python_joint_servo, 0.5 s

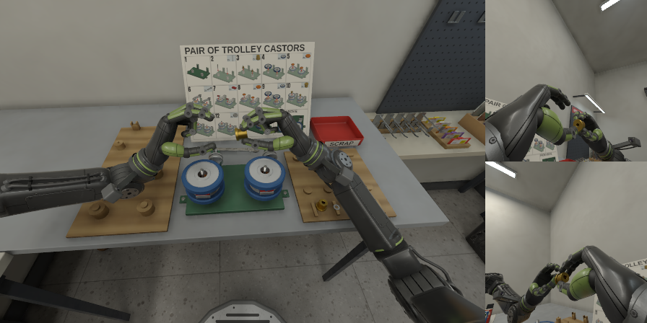R joints 24 25 -25 104 141 -40 -52, 436 -8 205, -9 99 -7, 49 11 87, 14, tips 15 31 124, 24 60 126, 6 62 125, -10 43 56, -22 42 51. L joints 81 58 -111 112 66 57 43, 428 71 213, 7 -100 1, -50 -4 -87, 44, tips 15 -17 124, 23 -76 125, 6 -76 125, -10 -40 66, -21 -39 60. Torso joints 380. Base. Head 0 48. Camera 101 1 489, 67 0 -75, 0 -100 0
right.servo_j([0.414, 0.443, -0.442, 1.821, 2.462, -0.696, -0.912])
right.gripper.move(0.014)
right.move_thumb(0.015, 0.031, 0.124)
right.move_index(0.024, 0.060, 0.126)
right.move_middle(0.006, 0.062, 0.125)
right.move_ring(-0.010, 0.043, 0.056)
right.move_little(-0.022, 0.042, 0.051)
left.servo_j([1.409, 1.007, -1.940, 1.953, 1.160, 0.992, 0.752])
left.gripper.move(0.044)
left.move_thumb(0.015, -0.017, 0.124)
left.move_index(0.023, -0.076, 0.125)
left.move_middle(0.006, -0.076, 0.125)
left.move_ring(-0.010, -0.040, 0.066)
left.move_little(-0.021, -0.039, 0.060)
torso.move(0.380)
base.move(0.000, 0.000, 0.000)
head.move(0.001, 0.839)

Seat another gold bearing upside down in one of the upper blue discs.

right.servo_j([0.382, 0.364, -0.437, 1.832, 2.458, -0.658, -0.950])
right.gripper.move(0.000)
right.move_thumb(0.016, 0.041, 0.122)
right.move_index(0.023, 0.055, 0.124)
right.move_middle(0.006, 0.057, 0.123)
right.move_ring(-0.010, 0.042, 0.056)
right.move_little(-0.021, 0.041, 0.051)
left.move_thumb(0.015, -0.018, 0.124)
left.move_little(-0.021, -0.039, 0.059)
head.move(0.004, 0.837)
